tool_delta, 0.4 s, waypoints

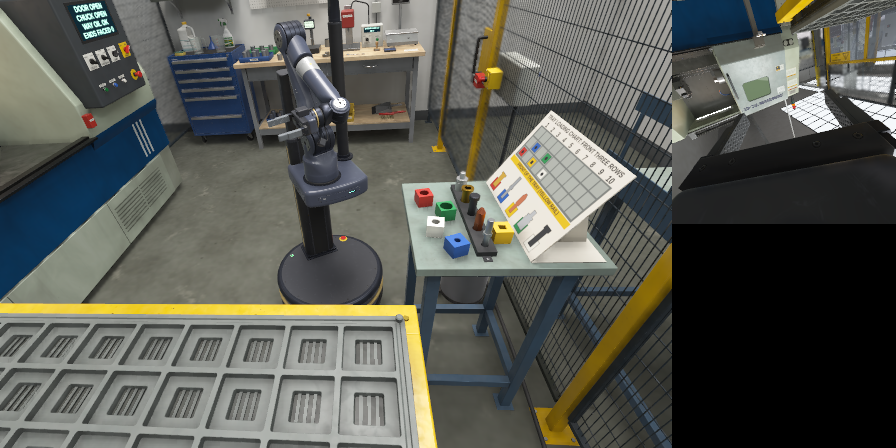R -222 398 1027, -91 7 -42, 42 6 -91, 110. Base. Camera 678, -5 61 79, 100 8 0

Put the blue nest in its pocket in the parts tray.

R501500500500500500500 B592434513
